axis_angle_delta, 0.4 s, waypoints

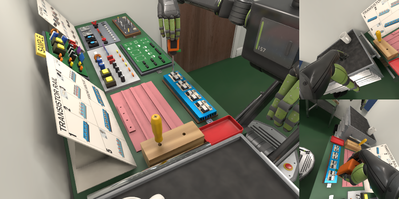R 380 -233 1039, -2 2 -100, 43 90 0, 36, tips 15 20 124, 20 71 125, 3 71 125, -12 68 121, -28 68 110. L 458 288 1124, 0 0 -100, -100 0 0, 96, tips 15 12 123, 21 -106 124, 4 -106 125, -13 -107 122, -28 -104 102. Base. Camera 814 425 1431, -30 -67 -68, -87 49 -10

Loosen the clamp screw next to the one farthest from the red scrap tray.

right position: 0.1 1.6 0.4; rotation: 0.21 0.72 0.67 0.4; gripper: 2.1; thumb: 0.3 4.1 -1.5; index: 0.0 -2.1 -0.7; middle: 0.0 -1.0 -0.3; ring: 0.1 -0.9 -0.3; little: 0.0 0.0 0.0
left position: 0.0 -0.1 0.0
base: 0.0 0.0 0.0
